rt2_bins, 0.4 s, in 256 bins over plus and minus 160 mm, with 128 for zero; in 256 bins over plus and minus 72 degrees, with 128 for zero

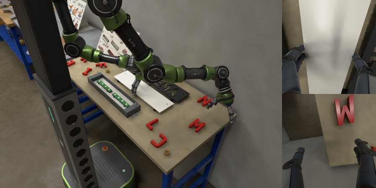R 532 -554 102, 0 0 -100, 7 100 0, 126, tips 0 -75 146, 12 74 147, -12 74 147. L 404 -45 28, 0 0 -100, 100 0 0, 120, tips 0 70 146, 12 -68 146, -12 -68 147. Base. Camera -346 -947 961, 49 59 -64, 77 -64 0

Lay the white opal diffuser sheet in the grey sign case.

0 128 128 128 128 128 128 0 128 128 128 128 128 128 128 128 128 126 129 153 128 128 128 46 128 117 128 128 137 128 128 137 128 128 128 128
